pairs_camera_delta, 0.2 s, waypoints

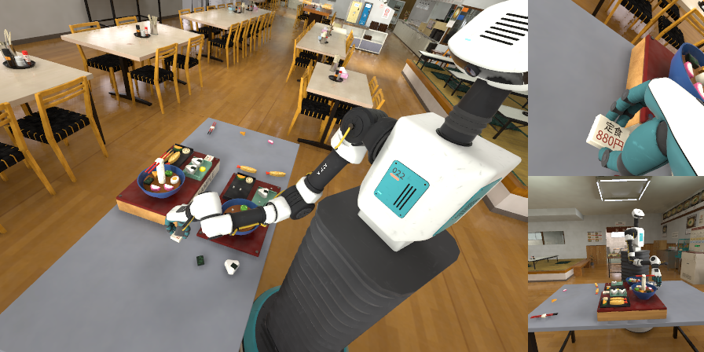R -298 198 854, -17 75 64, -89 -39 22, 31, tips 14 23 125, 24 69 126, 7 70 125, -10 41 57, -22 41 51. Base. Camera 1602, 17 -75 -64

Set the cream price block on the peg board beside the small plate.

position x=+9 y=-15 z=-7 rotation rx=+1.5 ry=-6.9 rz=-6.0 grip=-15 thumb thumb_x=+2 thumb_y=+18 thumb_z=-4 index index_x=-1 index_y=-9 index_z=-3 middle middle_x=+0 middle_y=-7 middle_z=-2 ring ring_x=+0 ring_y=+1 ring_z=-1 little little_x=+0 little_y=+0 little_z=+0 | base forward=+0 left=+0 turn_left=+0.0
